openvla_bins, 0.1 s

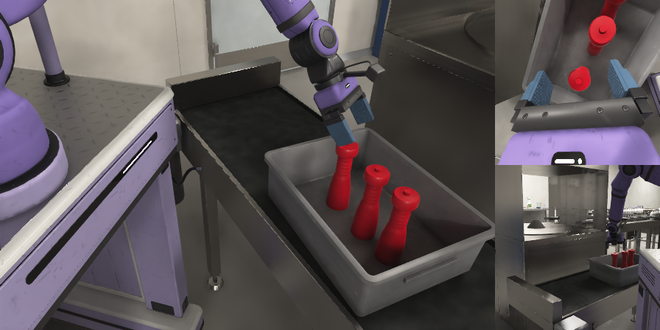R 220 -77 833, 49 85 22, -56 49 -67, 94. Camera 654, 0 -80 -60

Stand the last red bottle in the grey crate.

122 120 118 128 128 128 255
